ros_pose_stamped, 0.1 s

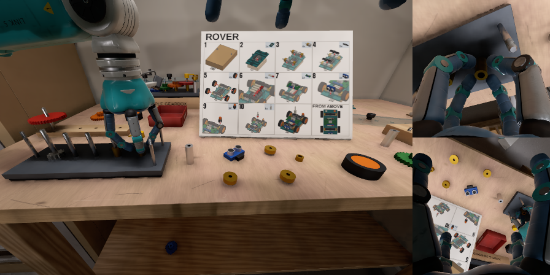R 354 18 247, 0 0 -100, 0 100 0, 126, tips 0 -73 123, 72 0 123, 0 72 123, -72 0 123. L 363 247 46, 0 0 -100, 70 -71 0, 22, tips 0 18 123, 18 0 123, 0 -18 123, -18 0 123. Base. Head 19 29. Camera 163 30 203, 83 29 -48, 33 -94 0
right_pose: {position: {x: 0.3543, y: 0.0177, z: 0.2468}, orientation: {x: 0.000, y: -1.000, z: 0.000, w: 0.001}}
right_gripper: {position: 0.1261}
right_thumb: {thumb_x: 0.0000, thumb_y: -0.0725, thumb_z: 0.1232}
right_index: {index_x: 0.0724, index_y: 0.0000, index_z: 0.1233}
right_middle: {middle_x: 0.0000, middle_y: 0.0724, middle_z: 0.1233}
right_ring: {ring_x: -0.0724, ring_y: 0.0000, ring_z: 0.1233}
left_pose: {position: {x: 0.3631, y: 0.2469, z: 0.0460}, orientation: {x: -0.925, y: -0.381, z: 0.000, w: 0.000}}
left_gripper: {position: 0.0223}
left_thumb: {thumb_x: 0.0000, thumb_y: 0.0178, thumb_z: 0.1229}
left_index: {index_x: 0.0176, index_y: 0.0000, index_z: 0.1230}
left_middle: {middle_x: 0.0000, middle_y: -0.0179, middle_z: 0.1233}
left_ring: {ring_x: -0.0180, ring_y: 0.0000, ring_z: 0.1231}
base: {forward: 0.0000, left: 0.0000, turn_left: 0.000}
head: {pan: 0.339, tilt: 0.504}

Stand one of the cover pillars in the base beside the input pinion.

right_pose: {position: {x: 0.3544, y: 0.0177, z: 0.2468}, orientation: {x: 0.000, y: -1.000, z: 0.000, w: 0.000}}
left_pose: {position: {x: 0.3631, y: 0.2468, z: 0.0472}, orientation: {x: -0.925, y: -0.381, z: 0.000, w: 0.000}}
left_gripper: {position: 0.0229}
left_thumb: {thumb_x: 0.0000, thumb_y: 0.0180, thumb_z: 0.1230}
left_index: {index_x: 0.0176, index_y: 0.0000, index_z: 0.1234}
left_middle: {middle_x: 0.0000, middle_y: -0.0184, middle_z: 0.1236}
left_ring: {ring_x: -0.0184, ring_y: 0.0000, ring_z: 0.1231}
